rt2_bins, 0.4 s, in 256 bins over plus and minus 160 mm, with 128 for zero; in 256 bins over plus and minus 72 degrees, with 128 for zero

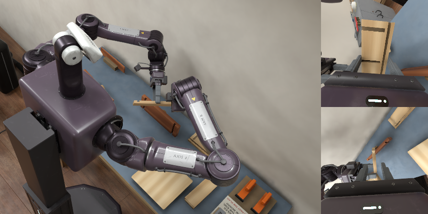R 443 -133 311, 33 37 -87, -58 -64 -50, 39. L 434 -57 244, -59 -63 -50, 34 37 -86, 74. Base. Camera -322 -585 1367, 52 35 -78, 68 -72 13

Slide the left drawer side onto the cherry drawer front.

0 139 139 101 129 128 128 164 128 128 128 128 128 128 105 128 128 128
